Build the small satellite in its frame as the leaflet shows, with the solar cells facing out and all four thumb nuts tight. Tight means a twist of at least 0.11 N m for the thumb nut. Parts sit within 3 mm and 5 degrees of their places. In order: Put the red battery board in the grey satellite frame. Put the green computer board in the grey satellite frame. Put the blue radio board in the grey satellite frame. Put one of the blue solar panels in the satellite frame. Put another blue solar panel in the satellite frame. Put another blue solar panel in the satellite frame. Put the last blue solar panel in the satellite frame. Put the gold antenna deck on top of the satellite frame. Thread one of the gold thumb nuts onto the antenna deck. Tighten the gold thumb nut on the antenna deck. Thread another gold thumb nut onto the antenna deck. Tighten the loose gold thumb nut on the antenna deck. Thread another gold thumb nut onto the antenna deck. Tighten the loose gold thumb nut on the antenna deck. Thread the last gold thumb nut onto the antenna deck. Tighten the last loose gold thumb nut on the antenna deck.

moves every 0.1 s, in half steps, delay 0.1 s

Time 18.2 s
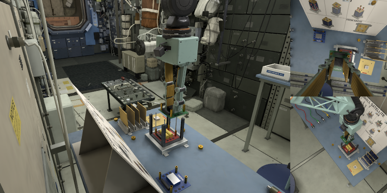C525 R524580408501600499451502587031e618429430

R487526524
R495528507
R500518500
hold
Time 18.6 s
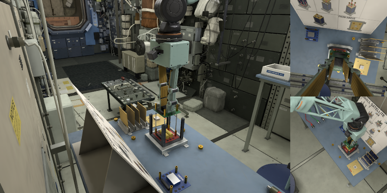C525 R521586412500600500451500587031e615432431

hold
hold
R500504498
R500506498
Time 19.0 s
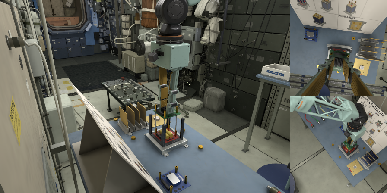C525 R521585412500600500451500587031e615432431

R500506500
R500506500
R500508500
R500510500
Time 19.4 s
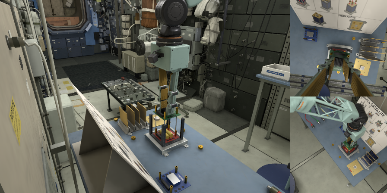C525 R521587412500600500451500587031e614433431

hold
hold
R500500500
hold
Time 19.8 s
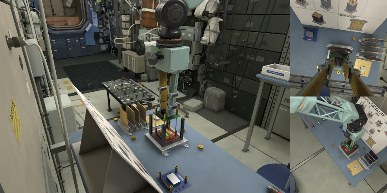C525 R521588412500600500451500587031e614433431

R500504500
R500520500
R500542500
R500556500
